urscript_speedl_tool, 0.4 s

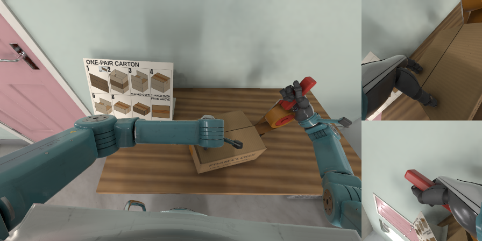R 346 357 379, -92 -39 2, 9 -15 99, 0, tips 53 68 96, 20 39 72, 6 39 67. L 101 517 302, 0 100 1, -10 1 -99, 87, tips 14 4 125, 21 -99 125, 4 -97 125. Base. Head 4 54. Camera 1451, 0 81 59, 100 0 0

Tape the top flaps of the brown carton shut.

speedl(in_tool([0.003, 0.002, 0.002, 0.00, 0.00, 0.00]), a=5) # right
rq_move(255) # right
set_thumb([0.000, 0.000, 0.000]) # right
set_index([0.000, 0.000, 0.000]) # right
set_middle([0.000, 0.000, 0.000]) # right
speedl(in_tool([0.000, 0.000, 0.000, 0.00, 0.00, 0.00]), a=5) # left
rq_move(16) # left
set_thumb([0.004, 0.001, -0.001]) # left
set_index([0.000, 0.000, 0.000]) # left
set_middle([0.001, -0.004, 0.001]) # left
set_base([0.000, 0.000, 0.000])
set_head([0.00, 0.00])
